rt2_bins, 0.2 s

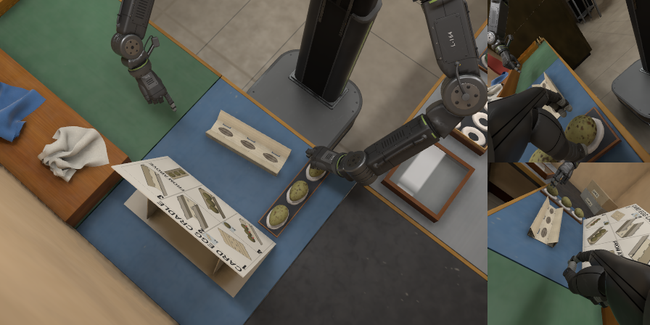R 553 -201 93, 0 0 -100, 24 97 0, 0, tips 27 66 79, 24 92 102, 5 34 54, -8 32 49, -18 31 46. L 399 286 68, 0 0 -100, -1 100 0, 53, tips 13 -9 105, 20 -75 105, 5 -73 105, -8 -34 55, -18 -33 49. Base. Camera 890 391 1419, -24 -20 -95, -64 77 1

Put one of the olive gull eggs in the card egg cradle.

0 128 128 128 128 128 128 255 128 128 128 128 128 128 128 128 128 128 128 128 128 128 128 128 128 121 128 128 128 61 128 135 128 128 126 128 128 126 128 128 128 129 128 128 129 128 128 128
